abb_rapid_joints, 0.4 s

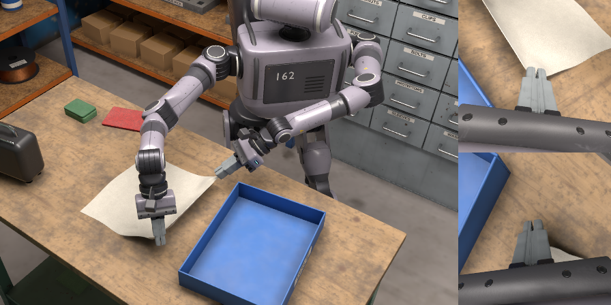R joints 80 44 -50 47 -117 85 -8, 630 -485 62, 40 1 -91, 6 -100 2, 2. L joints 100 -16 -105 66 112 -23 172, 420 -296 64, 11 -82 -56, -99 -13 0, 2. Torso joints 263. Camera 1512 -472 1146, -73 13 -67, 17 99 1
T_ROB_R: MoveAbsJ [80.5,44.5,-49.8,47.5,-116.6,85.1,-7.8], vmax, fine, tool0;
T_ROB_R: g_MoveTo 1.9;
T_ROB_L: MoveAbsJ [99.7,-16.2,-104.5,66.2,112.2,-22.8,172.4], vmax, fine, tool0;
T_ROB_L: g_MoveTo 2.4;
Set_torso [262.6];

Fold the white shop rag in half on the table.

T_ROB_R: MoveAbsJ [93.5,38.1,-53.3,40.6,-121.2,96.3,-6.1], vmax, fine, tool0;
T_ROB_R: g_MoveTo 3.5;
T_ROB_L: MoveAbsJ [120.1,-13.6,-111.9,74.0,135.2,-17.2,171.1], vmax, fine, tool0;
T_ROB_L: g_MoveTo 0.0;
